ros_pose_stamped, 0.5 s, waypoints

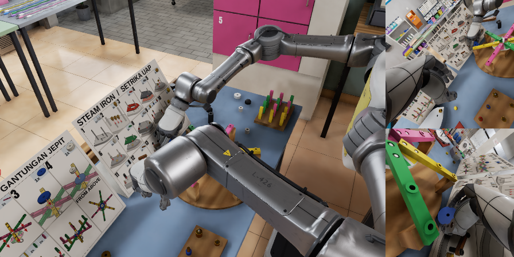R 681 207 39, 20 4 -98, 2 100 4, 33, tips 13 16 134, 17 81 135, 7 48 70, -11 45 63. L 483 533 244, 0 0 -100, -92 40 0, 32, tips 15 -27 134, 25 -75 135, 7 -75 135, -11 -44 71. Base. Camera 205 849 804, 38 -65 -66, -87 -48 -2
right_pose: {position: {x: 0.6807, y: 0.2067, z: 0.0392}, orientation: {x: 0.013, y: 0.995, z: 0.020, w: 0.102}}
right_gripper: {position: 0.0326}
right_thumb: {thumb_x: 0.0129, thumb_y: 0.0161, thumb_z: 0.1339}
right_index: {index_x: 0.0166, index_y: 0.0814, index_z: 0.1354}
right_middle: {middle_x: 0.0068, middle_y: 0.0483, middle_z: 0.0697}
right_ring: {ring_x: -0.0107, ring_y: 0.0450, ring_z: 0.0626}
left_pose: {position: {x: 0.4834, y: 0.5329, z: 0.2438}, orientation: {x: -0.548, y: 0.837, z: -0.001, w: 0.001}}
left_gripper: {position: 0.0322}
left_thumb: {thumb_x: 0.0146, thumb_y: -0.0265, thumb_z: 0.1342}
left_index: {index_x: 0.0253, index_y: -0.0748, index_z: 0.1351}
left_middle: {middle_x: 0.0067, middle_y: -0.0752, middle_z: 0.1354}
left_ring: {ring_x: -0.0108, ring_y: -0.0436, ring_z: 0.0714}
base: {forward: 0.0000, left: 0.0000, turn_left: 0.000}

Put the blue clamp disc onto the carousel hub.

right_pose: {position: {x: 0.6683, y: 0.2071, z: 0.1317}, orientation: {x: 0.039, y: 0.997, z: 0.019, w: 0.064}}
right_gripper: {position: 0.0172}
right_thumb: {thumb_x: 0.0130, thumb_y: 0.0232, thumb_z: 0.1337}
right_index: {index_x: 0.0171, index_y: 0.0740, index_z: 0.1345}
right_middle: {middle_x: 0.0068, middle_y: 0.0483, middle_z: 0.0696}
right_ring: {ring_x: -0.0106, ring_y: 0.0448, ring_z: 0.0633}
left_pose: {position: {x: 0.4834, y: 0.5328, z: 0.2439}, orientation: {x: -0.548, y: 0.837, z: -0.001, w: 0.001}}
left_gripper: {position: 0.0321}
left_thumb: {thumb_x: 0.0144, thumb_y: -0.0258, thumb_z: 0.1342}
left_index: {index_x: 0.0253, index_y: -0.0740, index_z: 0.1351}
left_middle: {middle_x: 0.0067, middle_y: -0.0756, middle_z: 0.1354}
left_ring: {ring_x: -0.0108, ring_y: -0.0436, ring_z: 0.0715}
base: {forward: 0.0000, left: 0.0000, turn_left: 0.001}
